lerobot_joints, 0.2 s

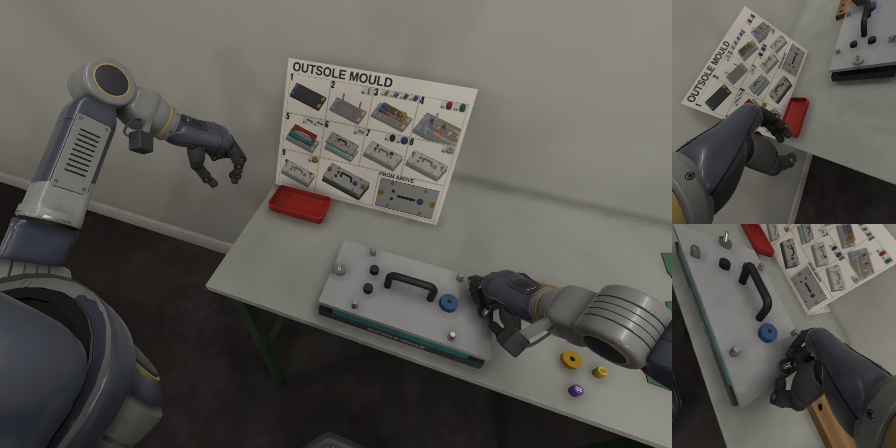R joints 60 80 -111 115 53 -42 31, 430 -134 50, 0 0 -100, 79 61 0, 20, tips 17 23 106, 17 73 107, 6 43 73, -10 41 63, -22 40 58. L joints 72 64 -55 79 84 -91 -47, 486 401 163, 0 0 -100, -71 71 0, 24, tips 15 -27 125, 23 -66 125, 7 -66 125, -10 -40 66, -21 -39 59. Torso joints 570. Base. Camera 105 27 607, 60 22 -77, 34 -94 0
{"right_j1.pos": 60.2, "right_j2.pos": 79.6, "right_j3.pos": -110.6, "right_j4.pos": 114.7, "right_j5.pos": 52.6, "right_j6.pos": -42.5, "right_j7.pos": 31.3, "right_grip.pos": 21, "right_thumb_x.pos": 17.0, "right_thumb_y.pos": 23.3, "right_thumb_z.pos": 106.4, "right_index_x.pos": 16.6, "right_index_y.pos": 72.6, "right_index_z.pos": 107.2, "right_middle_x.pos": 6.3, "right_middle_y.pos": 43.4, "right_middle_z.pos": 73.3, "right_ring_x.pos": -9.9, "right_ring_y.pos": 40.6, "right_ring_z.pos": 63.4, "right_little_x.pos": -21.7, "right_little_y.pos": 39.8, "right_little_z.pos": 57.7, "left_j1.pos": 71.5, "left_j2.pos": 64.5, "left_j3.pos": -54.5, "left_j4.pos": 79.2, "left_j5.pos": 84.0, "left_j6.pos": -91.4, "left_j7.pos": -46.8, "left_grip.pos": 25, "left_thumb_x.pos": 14.9, "left_thumb_y.pos": -27.3, "left_thumb_z.pos": 124.9, "left_index_x.pos": 23.3, "left_index_y.pos": -65.9, "left_index_z.pos": 125.5, "left_middle_x.pos": 6.5, "left_middle_y.pos": -66.2, "left_middle_z.pos": 125.1, "left_ring_x.pos": -9.7, "left_ring_y.pos": -39.8, "left_ring_z.pos": 65.8, "left_little_x.pos": -21.0, "left_little_y.pos": -39.4, "left_little_z.pos": 59.4, "t1.pos": 570.1, "forward.pos": 0.0, "left.pos": 0.0, "turn_left.pos": 0.0}

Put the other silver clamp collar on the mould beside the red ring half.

{"right_j1.pos": 60.1, "right_j2.pos": 79.6, "right_j3.pos": -110.6, "right_j4.pos": 114.7, "right_j5.pos": 52.6, "right_j6.pos": -42.5, "right_j7.pos": 31.3, "right_grip.pos": 21, "right_thumb_x.pos": 16.7, "right_thumb_y.pos": 23.6, "right_thumb_z.pos": 106.7, "right_index_x.pos": 15.6, "right_index_y.pos": 71.6, "right_index_z.pos": 108.2, "right_middle_x.pos": 6.3, "right_middle_y.pos": 43.5, "right_middle_z.pos": 74.3, "right_ring_x.pos": -9.9, "right_ring_y.pos": 40.6, "right_ring_z.pos": 65.4, "right_little_x.pos": -21.3, "right_little_y.pos": 39.5, "right_little_z.pos": 58.6, "left_j1.pos": 71.5, "left_j2.pos": 64.5, "left_j3.pos": -54.5, "left_j4.pos": 79.2, "left_j5.pos": 84.0, "left_j6.pos": -91.4, "left_j7.pos": -46.8, "left_grip.pos": 25, "left_thumb_x.pos": 15.2, "left_thumb_y.pos": -26.6, "left_thumb_z.pos": 124.8, "left_index_x.pos": 23.2, "left_index_y.pos": -66.0, "left_index_z.pos": 125.5, "left_middle_x.pos": 6.5, "left_middle_y.pos": -66.3, "left_middle_z.pos": 125.0, "left_ring_x.pos": -9.8, "left_ring_y.pos": -39.9, "left_ring_z.pos": 65.9, "left_little_x.pos": -21.5, "left_little_y.pos": -39.4, "left_little_z.pos": 58.7, "t1.pos": 570.0, "forward.pos": 0.1, "left.pos": 0.1, "turn_left.pos": 0.0}
